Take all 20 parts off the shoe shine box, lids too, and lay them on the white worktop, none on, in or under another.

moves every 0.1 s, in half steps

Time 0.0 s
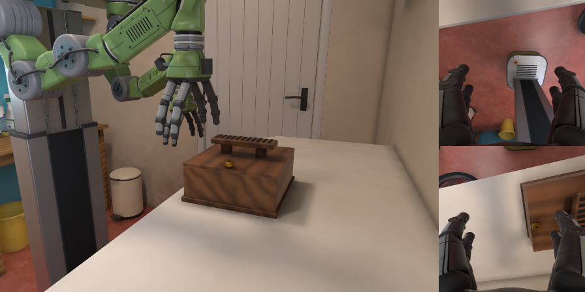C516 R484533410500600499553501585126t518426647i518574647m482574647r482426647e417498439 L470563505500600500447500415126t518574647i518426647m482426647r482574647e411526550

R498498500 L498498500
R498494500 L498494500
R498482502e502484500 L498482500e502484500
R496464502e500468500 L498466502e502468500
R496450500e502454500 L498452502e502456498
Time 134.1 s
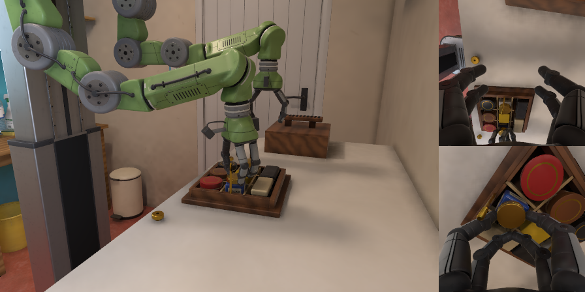C516 R513568428510599504459500591039t520473647i518528647m482505645r482495645e431518434 L538545501500600501596500472079t519548646i518452647m482452647r482548646e464493520

R496502502500498500500
hold
Rt499519493i500471488m500475485r500525485
Rt499512496i500481493m500484492r500516492
Rt500506498i500489497m500491496r500509496
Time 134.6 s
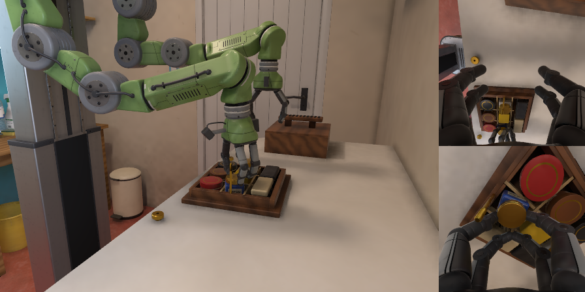C516 R513568428510599504459500591036t518475646i518526647m482505646r482495645e431518434 L538545501500600501596500472079t519548646i518452647m482452647r482548646e464493520

Rt501502500i500497500m500498499r500502499
Rt501500500i500501500m500500499r500500499
Rt500499500i500502500m500501500r500499500
Rt500499500i500502500m500501500r500499500
Rt500498500i500502500m500502500r500498500
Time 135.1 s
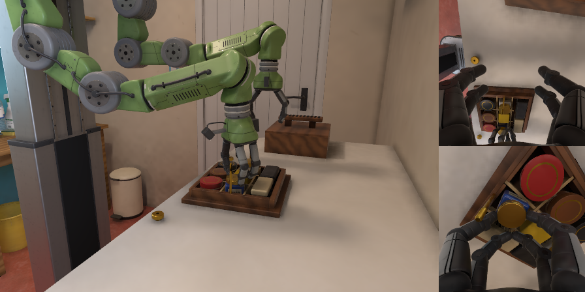C516 R513568428510599504458500591041t519472647i518529647m482507646r482492646e431518434 L539545501500600501596500472079t519548646i518452647m482452647r482548646e464493520

Rt500494500i500506500m500509500r500491500
Rt499487499i500511499m500520500r500479500
Rm500525501r500476501
Rt500495500i500504500r500482501
Rt500502500i500499500
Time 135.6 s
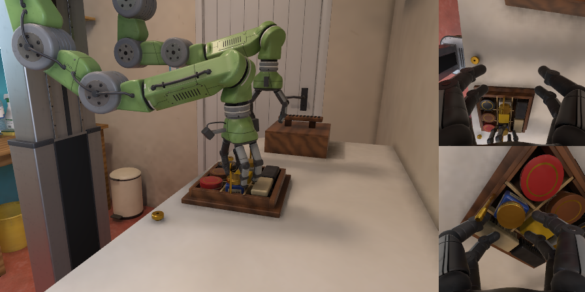C516 R513568428510599504458500591064t518459646i518539647m482531647r482469647e431518434 L539545501500600501596500472079t519548646i518452647m482452647r482548646e464493520

Rt500504501i500496500r500496500
Rt500504500
Rt500503500
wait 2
R498500501500498500500
R498500501500490500500
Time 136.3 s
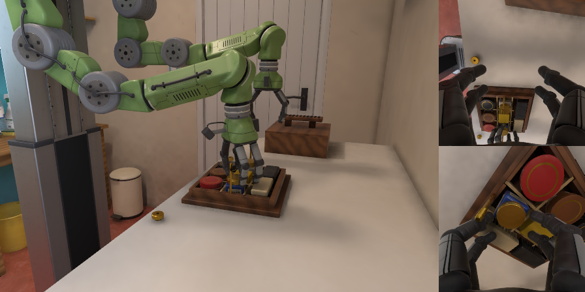C516 R513568428510599504457500590055t518465647i518535647m482534647r482465647e431518434 L539545501500600501596500472079t519548646i518452647m482452647r482548646e464493520

R497500503500480500500
R495498504499472498500
R493500505499466498500
R494500502500464500500
R494500502500464500500
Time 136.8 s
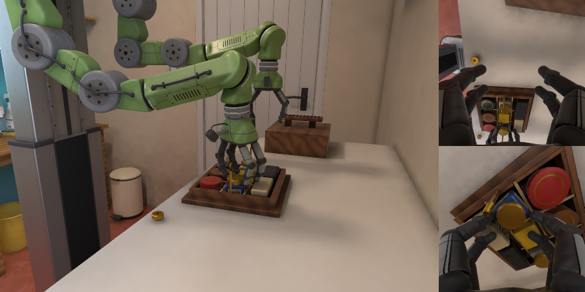C516 R512569429508599507433501575055t518465647i518535647m482534647r482465647e431518434 L538545501500600501596500472079t519548646i518452647m482452647r482548646e464493520

R494498502500464500500
R493498503500464500500
R493500503500464500500
R493500503500464500500
R493500503500468500500
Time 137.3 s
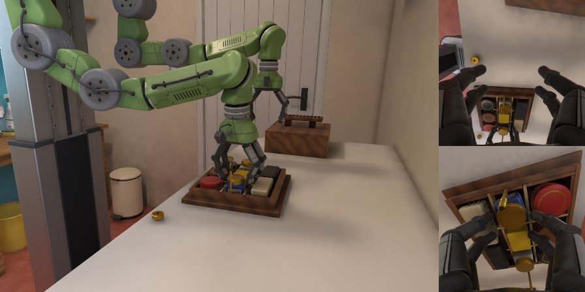C516 R511569430506599509413501548055t518465647i518535647m482534647r482465647e431517434 L539545501500600501596500472079t519548646i518452647m482452647r482548646e464493520

R494500500500474500500
R494500500500482500500
R496498500500488500500
R496498502
hold
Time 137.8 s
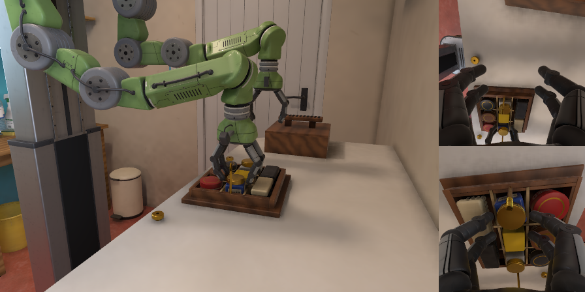C516 R510569430504599510407501537054t518465647i518535647m482534647r482465647e432516434 L539545501500600501596500472079t519548646i518452647m482452647r482548646e464493520

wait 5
Rt500504500i500496500m500496500r500504500
Rt500505500i500495500m500495500r500505500
Rt500505500i500495500m500495500r500505500
Rt500505500i500495500m500494500r500505500
Rt500505500i500495500m500494500r500505500
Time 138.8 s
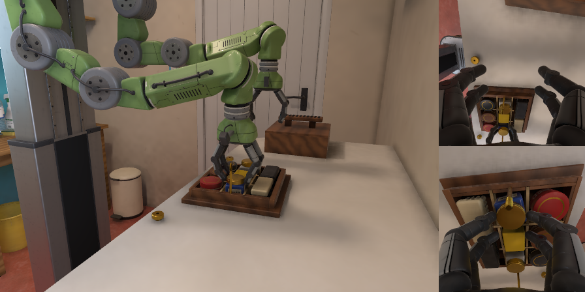C516 R510569430504599510407501537043t518471647i518529647m482529647r482471647e432516434 L539545501500600501596500472079t519548646i518452647m482452647r482548646e464493520

Rt500505500i500495500m500494500r500506500
Rt500499500i500495500m500494500r500506500
Rt500499500i500499500m500494500r500506500
Rm500494500r500506500
Rm500494500r500506500
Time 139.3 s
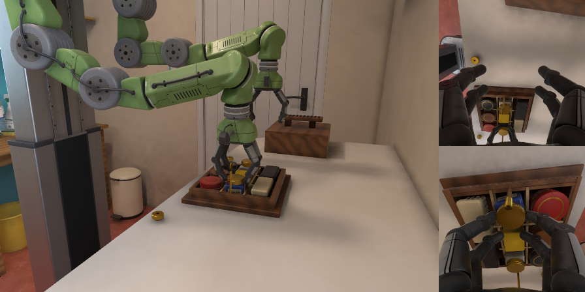C516 R510569431504599510407501537040t518471647i518527647m482520647r482479647e432516434 L538545501500600501596500472079t519548646i518452647m482452647r482548646e464493520

Rm500494500r500506500
Rm500494500r500506500
Rm500494500r500506500
Rm500494500r500506500
Rm500494500r500506500
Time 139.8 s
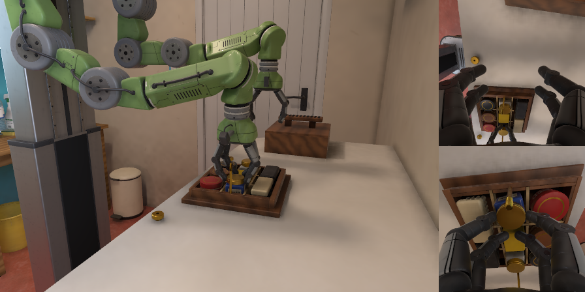C516 R510569430504599510407501537040t518471647i518527647m482511647r482488647e432516434 L539545501500600501596500472079t519548646i518452647m482452647r482548646e464493520

Rm500494500r500506500
Rm500495500r500506500
Rt500512496i500482494m500485492r500515492
Rt500527490i500462483m500467477r500533477
Rt500539480i500449467m500455458r500544459
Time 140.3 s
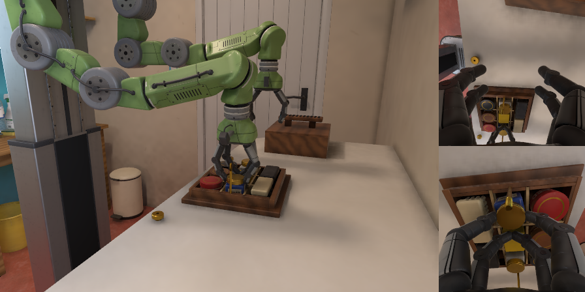C516 R510569431504599510407500537036t519473646i518525646m482505646r482495646e432516434 L539545501500600501596500472079t519548646i518452647m482452647r482548646e464493520

Rt500539480i500448466m500455458r500544459
Ri500447465r500545460
Rm500455459
Rr500544460
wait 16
R498500501
R498500501499498498500
R496502500499492498500
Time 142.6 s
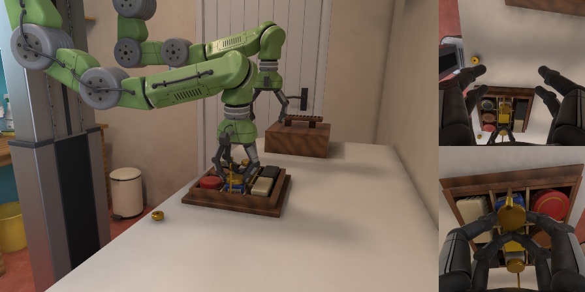C516 R510569431505599510407501537034t519475645i518525646m482504645r482495645e432516434 L538545501500600501596500472079t519548646i518452647m482452647r482548646e464493520

R496502500500488500500
R496502500500486500500
R496502500499486498500
R496502500499484498500
R496502500500484500500
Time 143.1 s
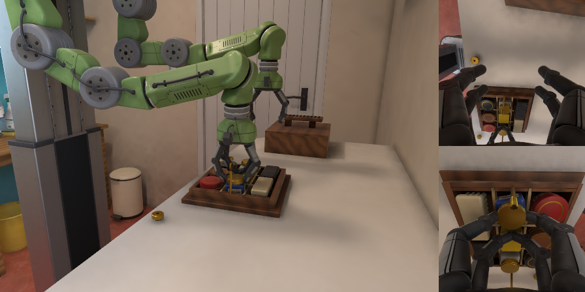C516 R510569431503599510404501526034t519475645i518525646m482504645r482495645e432516434 L539545501500600501596500472079t519548646i518452647m482452647r482548646e464493520

R496502500500484500500
R496502500499484498500
R496500500499484498500
R495500498499484498500
R495502498499484498500
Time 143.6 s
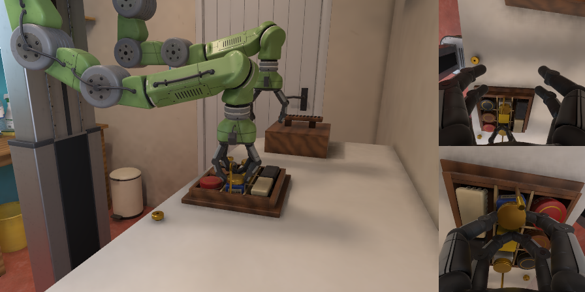C516 R509569431502599510401501514034t519475645i518525646m482504645r482495645e432515434 L539545501500600501596500472079t519548646i518452647m482452647r482548646e464493520

R496500500499484498500
R496500500500484500500
R496500500502484499500
R496500500501484497500
R498500501499486498500
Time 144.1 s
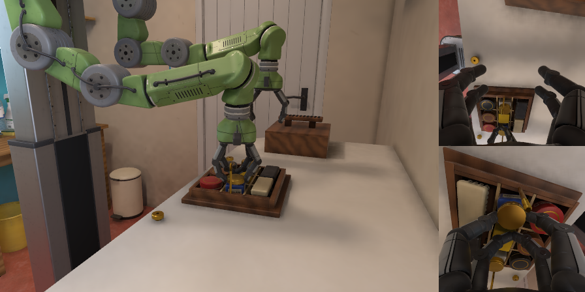C516 R509569431501599511400500501034t519475645i518525646m482504645r482495645e432514434 L539545501500600501596500472079t519548646i518452647m482452647r482548646e464493520

R498500501t499537481i501447465
Ri501447465
Ri501447465
Ri501447465
Ri501447465
